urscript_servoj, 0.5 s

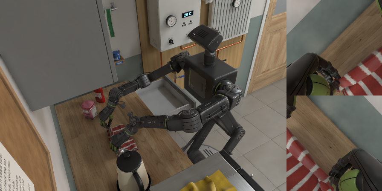R joints 61 23 -45 73 40 -73 20, 657 -151 981, 1 1 -100, 98 22 2, 0, tips 15 46 122, 19 58 126, 4 55 124, -13 51 121, -27 53 109. L joints 97 16 -115 72 59 -43 68, 667 45 982, 15 -2 -99, -97 18 -15, 0, tips 17 -46 121, 23 -59 125, 4 -54 124, -13 -52 122, -28 -54 109. Torso joints 467. Base. Camera 798 879 2002, -28 -73 -62, -90 43 -9
servoj([1.0612, 0.3968, -0.7879, 1.2740, 0.6983, -1.2789, 0.3528]) # right
rq_move(255) # right
set_thumb([0.015, 0.046, 0.122]) # right
set_index([0.019, 0.058, 0.126]) # right
set_middle([0.004, 0.055, 0.124]) # right
set_ring([-0.013, 0.051, 0.121]) # right
set_little([-0.027, 0.053, 0.109]) # right
servoj([1.6925, 0.2815, -2.0065, 1.2584, 1.0295, -0.7449, 1.1842]) # left
rq_move(255) # left
set_thumb([0.017, -0.046, 0.121]) # left
set_index([0.023, -0.059, 0.125]) # left
set_middle([0.004, -0.054, 0.124]) # left
set_ring([-0.013, -0.052, 0.122]) # left
set_little([-0.028, -0.054, 0.109]) # left
set_torso([0.467])
set_base([0.000, 0.000, 0.0000])

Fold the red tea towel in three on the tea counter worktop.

servoj([0.9855, 0.4662, -0.8076, 1.3911, 0.7194, -1.2575, 0.3677]) # right
set_thumb([0.019, 0.068, 0.110]) # right
set_index([0.019, 0.040, 0.118]) # right
set_middle([0.005, 0.049, 0.121]) # right
set_ring([-0.013, 0.052, 0.121]) # right
servoj([1.6716, 0.2956, -2.0098, 1.3103, 1.0734, -0.7596, 1.1435]) # left
set_thumb([0.019, -0.067, 0.110]) # left
set_index([0.020, -0.042, 0.119]) # left
set_middle([0.004, -0.050, 0.121]) # left
set_torso([0.466])
set_base([0.000, 0.000, 0.0001])
